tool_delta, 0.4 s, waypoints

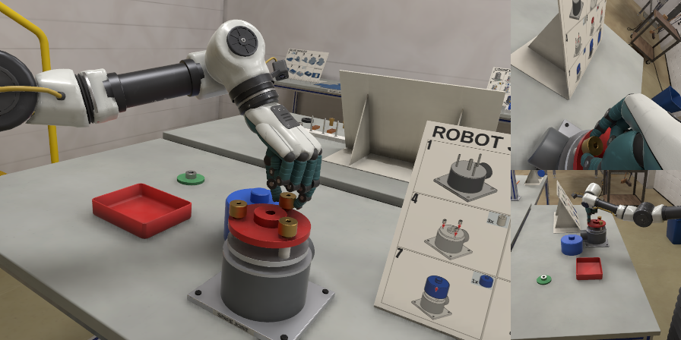R 67 235 558, -1 100 1, 82 1 -57, 9, tips 15 29 124, 16 63 125, 7 43 68, -10 40 60, -21 39 54. Base. Camera 387, 3 33 94, 100 -8 0

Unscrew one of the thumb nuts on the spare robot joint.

R499500500500500437491t501511497i501491498m500500497r500501497l500501498 B500500500
